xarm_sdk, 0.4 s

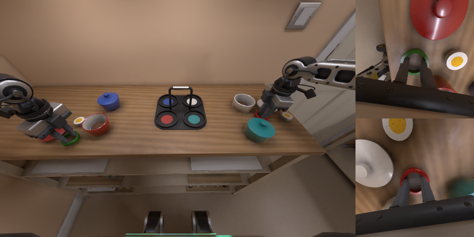R 484 -379 897, 1 0 -100, -99 12 -1, 23. L 362 403 904, 0 0 -100, 98 -19 0, 23. Base. Head 0 48. Camera 119 0 1276, 67 0 -74, 0 -100 0
right.set_servo_cartesian([484.0, -379.1, 896.6, -179.7, 0.0, -96.8])
right.set_gripper_position(179)
left.set_servo_cartesian([361.9, 403.2, 904.2, 180.0, -0.2, 78.8])
left.set_gripper_position(180)
base.move(0.0, 0.0, 0.0)
head.move(-0.1, 48.1)

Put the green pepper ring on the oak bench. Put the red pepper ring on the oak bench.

right.set_servo_cartesian([483.8, -378.6, 891.6, -179.6, 0.0, -96.8])
right.set_gripper_position(201)
left.set_servo_cartesian([363.2, 403.0, 898.0, 180.0, -0.3, 78.9])
left.set_gripper_position(206)
base.move(-0.1, 0.0, 0.0)
head.move(-0.2, 48.1)
